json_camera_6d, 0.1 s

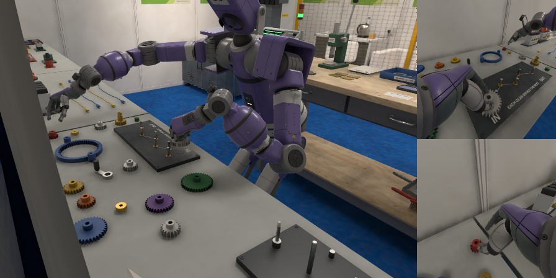R -619 -86 1266, -16 97 -15, -96 -13 23, 23, tips 15 20 124, 15 73 126, 6 43 75, -10 40 66. L -100 -10 1095, -17 53 83, 96 -11 27, 10, tips 15 -28 125, 16 -62 125, 7 -44 70, -10 -41 62. Camera 539, 1 -91 -42
{"right": {"position": [-0.619, -0.086, 1.266], "rotation": [-0.205, -0.186, -0.961, -0.965, -0.127, 0.231], "gripper": 0.023, "thumb": [0.015, 0.020, 0.124], "index": [0.015, 0.073, 0.126], "middle": [0.006, 0.043, 0.075], "ring": [-0.010, 0.040, 0.066]}, "left": {"position": [-0.100, -0.010, 1.095], "rotation": [-0.233, -0.842, 0.487, 0.957, -0.109, 0.269], "gripper": 0.010, "thumb": [0.015, -0.028, 0.125], "index": [0.016, -0.062, 0.125], "middle": [0.007, -0.044, 0.070], "ring": [-0.010, -0.041, 0.062]}}

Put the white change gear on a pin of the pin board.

{"right": {"position": [-0.620, -0.086, 1.266], "rotation": [-0.206, -0.186, -0.961, -0.965, -0.126, 0.231], "gripper": 0.023, "thumb": [0.015, 0.020, 0.124], "index": [0.015, 0.073, 0.126], "middle": [0.006, 0.043, 0.075], "ring": [-0.010, 0.040, 0.066]}, "left": {"position": [-0.126, -0.015, 1.076], "rotation": [-0.339, -0.826, 0.451, 0.909, -0.163, 0.384], "gripper": 0.000, "thumb": [0.017, -0.044, 0.120], "index": [0.018, -0.048, 0.121], "middle": [0.007, -0.044, 0.067], "ring": [-0.010, -0.040, 0.060]}}
